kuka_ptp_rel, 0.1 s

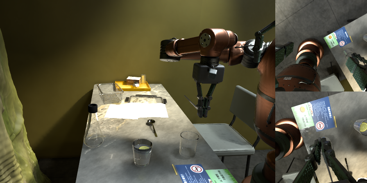R joints 51 79 -26 137 100 -104 24, 443 -308 996, 0 0 -100, 71 -70 0, 5. L joints 110 28 -49 91 109 -115 94, 503 -75 1216, 1 0 -100, 0 -100 0, 138. Torso joints 355. Camera 1224 -25 1329, -76 -57 -31, -61 79 4

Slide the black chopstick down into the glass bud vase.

R: PTP_REL {A1 0.01, A2 -0.16, A3 -0.56, A4 -0.18, A5 -0.22, A6 0.13, A7 -0.08}
R: GRIP(0.0)
L: PTP_REL {A1 -0.45, A2 -0.16, A3 -0.11, A4 -0.28, A5 -0.30, A6 0.06, A7 -0.38}
SET_torso({t1 10.0})
